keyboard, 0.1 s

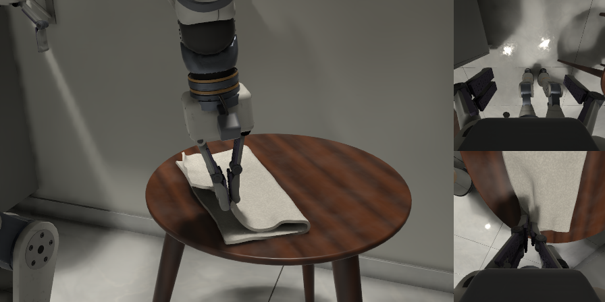R -5 341 624, 9 100 2, 97 -9 20, 4. L -421 222 1003, 0 100 0, 94 0 -34, 120. Camera 874, -1 41 91, 100 2 0

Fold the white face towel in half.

R> d12 r11 w7 q1 l1 x2
